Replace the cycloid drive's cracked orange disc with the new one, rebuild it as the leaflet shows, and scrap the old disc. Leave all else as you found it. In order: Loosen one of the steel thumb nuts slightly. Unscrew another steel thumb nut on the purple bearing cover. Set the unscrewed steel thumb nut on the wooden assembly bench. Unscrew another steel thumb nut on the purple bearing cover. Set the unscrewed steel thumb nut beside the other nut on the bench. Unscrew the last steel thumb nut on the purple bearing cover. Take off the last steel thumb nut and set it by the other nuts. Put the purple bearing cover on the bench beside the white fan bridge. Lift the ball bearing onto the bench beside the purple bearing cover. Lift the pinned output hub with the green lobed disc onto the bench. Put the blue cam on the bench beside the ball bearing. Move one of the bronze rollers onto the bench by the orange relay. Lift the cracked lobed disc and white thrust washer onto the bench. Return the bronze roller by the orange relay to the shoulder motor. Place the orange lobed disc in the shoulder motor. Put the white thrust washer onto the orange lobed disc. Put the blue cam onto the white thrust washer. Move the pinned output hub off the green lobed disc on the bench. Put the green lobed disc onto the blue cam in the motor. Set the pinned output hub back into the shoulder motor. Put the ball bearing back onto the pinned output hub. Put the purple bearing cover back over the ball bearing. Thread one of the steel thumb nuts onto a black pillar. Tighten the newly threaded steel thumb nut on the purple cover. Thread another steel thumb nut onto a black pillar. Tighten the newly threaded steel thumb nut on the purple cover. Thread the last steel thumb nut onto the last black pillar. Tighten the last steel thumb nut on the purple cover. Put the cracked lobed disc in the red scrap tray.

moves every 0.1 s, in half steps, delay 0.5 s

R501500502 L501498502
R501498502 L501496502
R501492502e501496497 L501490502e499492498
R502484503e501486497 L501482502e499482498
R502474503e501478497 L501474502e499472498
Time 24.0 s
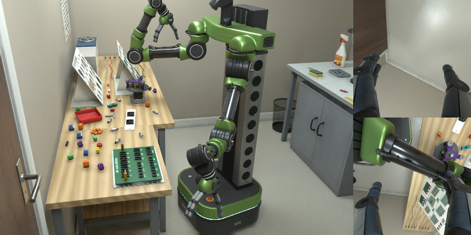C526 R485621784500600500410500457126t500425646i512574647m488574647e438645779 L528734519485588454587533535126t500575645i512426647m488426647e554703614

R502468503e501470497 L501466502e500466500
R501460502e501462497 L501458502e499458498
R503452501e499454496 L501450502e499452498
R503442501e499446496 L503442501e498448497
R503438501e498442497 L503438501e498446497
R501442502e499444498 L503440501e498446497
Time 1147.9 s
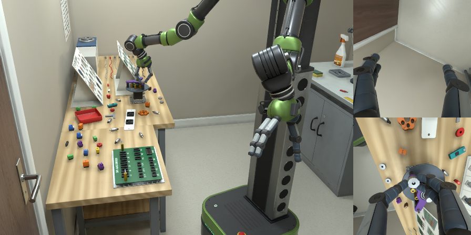C526 R450676746493600501401493493016t500484645i512518647m488516647e514592716 L564618443485588455588533535126t500575645i512426647m488426647e591587538

R501498497500556500500
R501498497500556500500
R502498499500554500500
R502498499498554501500t500506498i500493498m500493498
R502498499498554501500i500493497
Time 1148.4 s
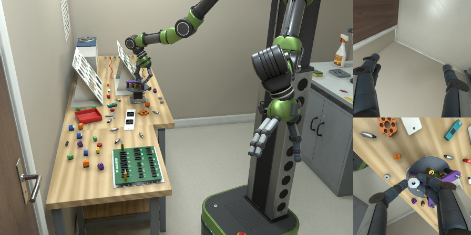C526 R450676746493600503406493535016t500484645i512518647m488516647e513591719 L564618443485588455588533535126t500575645i512426647m488426647e591587538

R502498499498554501500
R501498497500554500500
R501498497500554500500
R502498499500556500500
R502498499499556503500t500507497i500492497m500492497
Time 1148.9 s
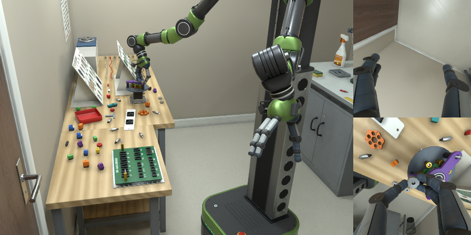C526 R450676746496600506429493571016t500484646i512518647m488516647e515591721 L564618443485588455588533535126t500575645i512426647m488426647e591587538

R502498499499554503500t500508497i500491497
R502498499499554503500
R500498500500554500500m500492497
R500498500500554500500t500509497i500490497m500491497
R500498500500554500500
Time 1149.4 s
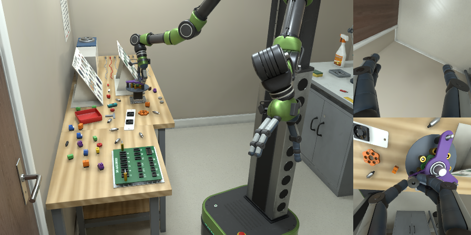C526 R450676745499600507465493594016t500484646i512518646m488516647e518594721 L564618443485588454588533535126t500575645i512426647m488426647e591587538

R500498500501554502500
R500498500501556502500
R501498502501556502500
R501498502498554501500
R501498502498554501500
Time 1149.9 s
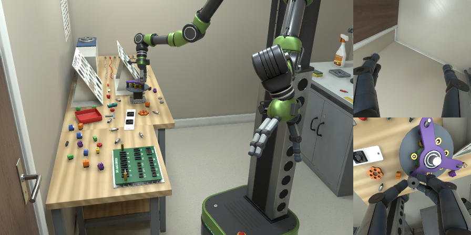C526 R450676745502600507507493600016t500484645i512518646m488516647e524597720 L564618443485588454588533535126t500575645i512426647m488426647e591587538

R501498502500554500500
R501498502501554502500
R500498500501554502500
R500498500501554502500
R499498503500554500500
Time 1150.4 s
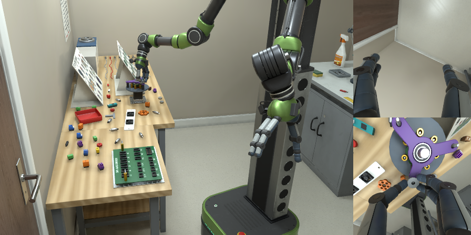C526 R450676745504600506548493588016t500483645i512517646m488515647e530601717 L564618443485588455588533535126t500575645i512426647m488426647e591587538

R501498502500554500500
R502498503500556500500
R502498503500556500500
R502498503500554500500
R502498503503554501500
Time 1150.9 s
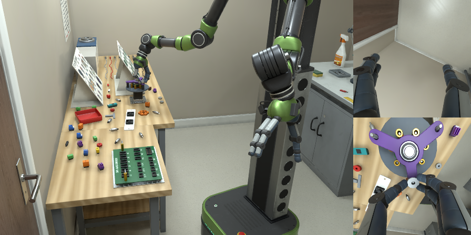C526 R449676745506600504580493560016t500483646i512517646m488515647e535604714 L564618443485588455588533535126t500575645i512426647m488426647e591587538

R502498503503552501500
R502498503500550500500
R502498503500542500500
R502498503500532500500
R502498503500520500500
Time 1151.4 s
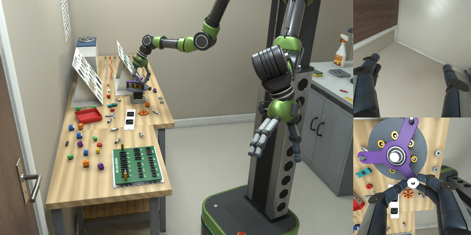C526 R449676745507600500597493521016t500483646i512517646m488515647e538606711 L564618443485588455588533535126t500575645i512426647m488426647e591587538

hold
hold
hold
Rt500508497i500494498m500495498
Rt500502499i500498499m500499499
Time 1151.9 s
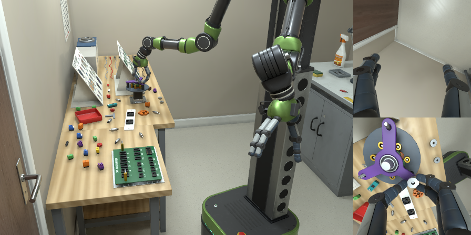C526 R449676746507600498599493488016t500483646i512517646m488515647e540607709 L564618443485588455588533535126t500575645i512426647m488426647e591587538

Rt500499500i500501500m500501500
Rt500498500i500502500m500502500
Rt500497500i500504500m500503500
Rt500496500i500505500m500505500
Rt500493500i500506500m500509500
Rt500495500m500507500
Rm500504500
hold
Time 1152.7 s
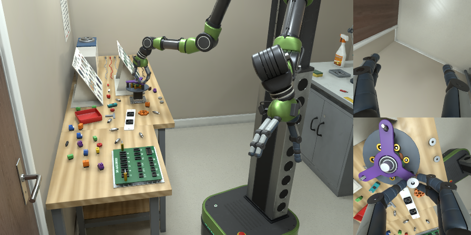C526 R449676746507600498599493486021t500480646i512519647m488517647e541607709 L564618443485588455588533535126t500575645i512426647m488426647e591587538

hold
hold
hold
hold
hold
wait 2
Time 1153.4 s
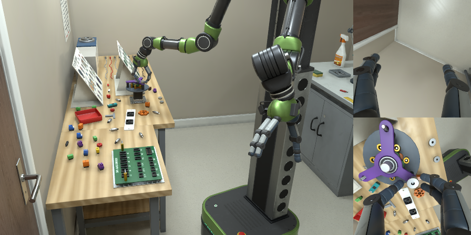C526 R449676746507600498599493486034t500474646i512525647m488525647e540607709 L564618443485588455588533535126t500575645i512426647m488426647e591587538

R500500500500492500500
R500500500500484500500
R500500500500470500500
R503500501500458500500
R503498501500442500500
R503498501500428500500
R502498499500418500500
R503500498498414501500
R502498499498412501500
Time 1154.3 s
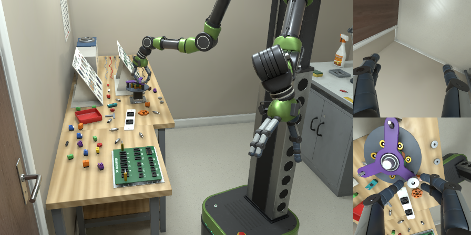C526 R449676746507600499600493498034t500474646i512525647m488525647e540606709 L564618443485588455588533535126t500575645i512426647m488426647e591587538

R504498499498410501500
R503498501500410500500
R503498501500410500500
R503498501499410498500
R503498501499410498500
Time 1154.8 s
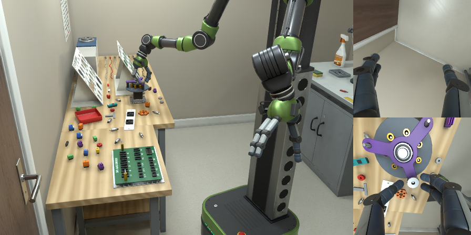C526 R449676745507600504584493553034t500474646i512525647m488525647e536605713 L564618443485588455588533535126t500575645i512426647m488426647e591587538

R504498499499410498500
R504498499500410500500
R506498501500410500500
R506498501499410498500
R504498502499410498500
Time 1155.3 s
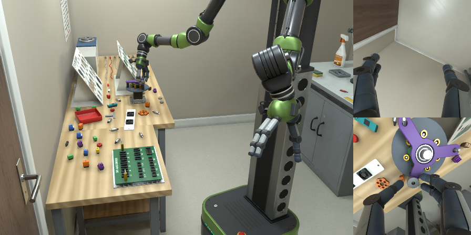C526 R450676745503600507530492595034t500474646i512525647m488525647e529600718 L564618443485588455588533535126t500575645i512426647m488426647e591587538

R504498502499410498500
R504498502500410500500
R504498502500412500500
R504498502500410500500
R502498503500410500500
